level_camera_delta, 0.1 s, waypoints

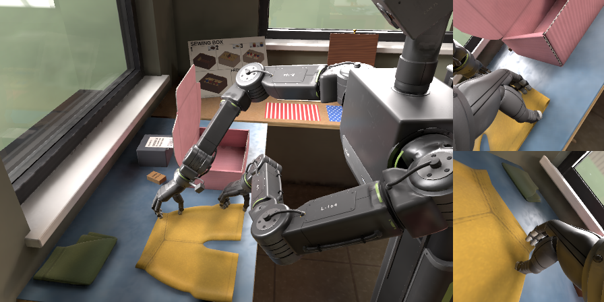R -182 739 837, 0 100 0, -98 0 -21, 46, tips 13 10 104, 18 68 105, 3 68 105, -10 69 102, -23 71 92. L 22 739 870, 0 100 0, 88 0 -47, 46, tips 13 -10 104, 18 -68 105, 3 -69 106, -10 -69 102, -23 -71 92. Base. Camera 753, -1 52 85, 100 1 0

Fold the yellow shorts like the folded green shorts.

R500504500500500500499t500500500i500500500m500501500r500499500l500501500 L499505500t500500500m500500499r500500500l500499500 B500501500
